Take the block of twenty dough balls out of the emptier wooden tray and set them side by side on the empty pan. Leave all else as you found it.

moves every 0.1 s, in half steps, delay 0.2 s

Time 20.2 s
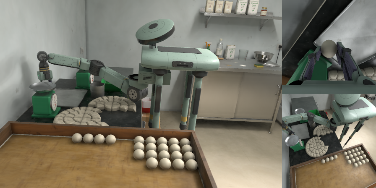C521 R348658640507599493570500572044e426619671

R501560476492500491500
R502548484
R505534491
R502524494500500500516
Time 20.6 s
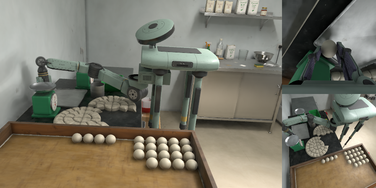C521 R348668635512598488570500571044e425625671

R500514497
R500506500
hold
hold
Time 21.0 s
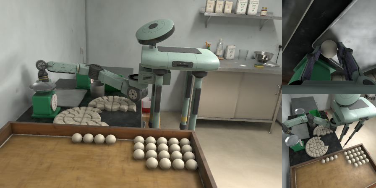C521 R348672634512598488570500571057e424626671

hold
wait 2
R500462500
R500424500
R510394503
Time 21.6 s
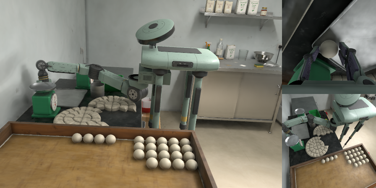C521 R348669635513598488570500571060e425625671

R527382508
R550380514500498500500
R571390513500494500500
R594408503500484500500e548460553
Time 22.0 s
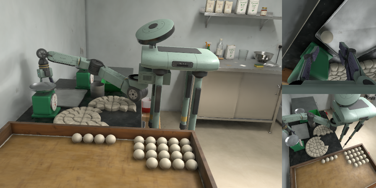C521 R353646636512599488570500572060e428614670

R610432487501472498500
R613462467503458500500
R608486447502448501500
R599500433500444500500
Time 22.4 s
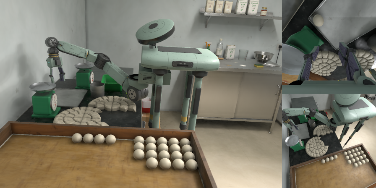C521 R374631633513599491555500583060e438607680

R592504425500444500500
R589504420500444500500
R590504418500442500500
R589504420500442500500
